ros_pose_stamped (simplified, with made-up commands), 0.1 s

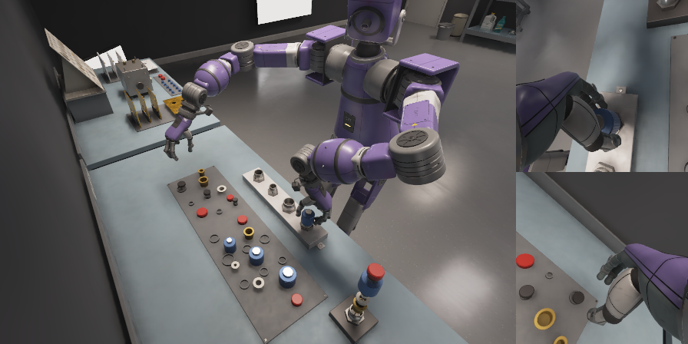R 591 -301 162, -1 0 -100, 99 17 -1, 50, tips 15 14 124, 24 80 126, 7 80 125, -10 40 66. L 350 154 76, 21 -26 -94, 60 -73 34, 47, tips 22 -14 124, 24 -76 125, 5 -77 125, -10 -43 57. Base. Camera 814 573 789, -41 -64 -65, -83 55 -2
right_pose: {position: {x: 0.5912, y: -0.3006, z: 0.1619}, orientation: {x: -0.643, y: -0.766, z: 0.002, w: 0.004}}
right_gripper: {position: 0.0502}
right_thumb: {thumb_x: 0.0150, thumb_y: 0.0144, thumb_z: 0.1244}
right_index: {index_x: 0.0240, index_y: 0.0797, index_z: 0.1255}
right_middle: {middle_x: 0.0066, middle_y: 0.0796, middle_z: 0.1252}
right_ring: {ring_x: -0.0098, ring_y: 0.0402, ring_z: 0.0660}
left_pose: {position: {x: 0.3501, y: 0.1539, z: 0.0763}, orientation: {x: 0.928, y: 0.331, z: 0.058, w: 0.161}}
left_gripper: {position: 0.0474}
left_thumb: {thumb_x: 0.0220, thumb_y: -0.0143, thumb_z: 0.1243}
left_index: {index_x: 0.0237, index_y: -0.0764, index_z: 0.1250}
left_middle: {middle_x: 0.0048, middle_y: -0.0769, middle_z: 0.1248}
left_ring: {ring_x: -0.0100, ring_y: -0.0428, ring_z: 0.0567}
base: {forward: 0.0000, left: 0.0000, turn_left: 0.000}

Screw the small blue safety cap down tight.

right_pose: {position: {x: 0.5911, y: -0.3006, z: 0.1616}, orientation: {x: -0.643, y: -0.766, z: 0.002, w: 0.004}}
right_gripper: {position: 0.0500}
right_thumb: {thumb_x: 0.0151, thumb_y: 0.0147, thumb_z: 0.1243}
right_index: {index_x: 0.0241, index_y: 0.0796, index_z: 0.1255}
right_middle: {middle_x: 0.0067, middle_y: 0.0795, middle_z: 0.1252}
right_ring: {ring_x: -0.0098, ring_y: 0.0402, ring_z: 0.0655}
left_pose: {position: {x: 0.3499, y: 0.1541, z: 0.0800}, orientation: {x: 0.919, y: 0.365, z: 0.054, w: 0.140}}
left_gripper: {position: 0.0510}
left_thumb: {thumb_x: 0.0164, thumb_y: -0.0134, thumb_z: 0.1243}
left_index: {index_x: 0.0237, index_y: -0.0794, index_z: 0.1250}
left_middle: {middle_x: 0.0052, middle_y: -0.0788, middle_z: 0.1247}
left_ring: {ring_x: -0.0100, ring_y: -0.0419, ring_z: 0.0619}
